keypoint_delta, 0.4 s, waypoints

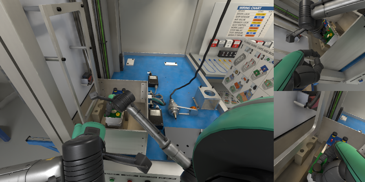R -138 458 442, -38 92 4, -9 -8 99, 10, tips 15 29 125, 15 64 126, 6 43 74, -10 41 66, -22 40 59. L -128 365 199, -35 93 7, 4 9 -100, 0, tips 33 -78 95, 29 -110 121, 5 -40 64, -10 -37 59, -22 -38 54. Base. Head -36 36. Camera 1437, 1 60 80, 100 -2 0

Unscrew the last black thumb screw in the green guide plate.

R471493508565514500543515469t500519494i503482494m500500495r500500496l501500497 L500500500500500501500500501t500500500i501501500m500500500r500500501l500500500 B500500500
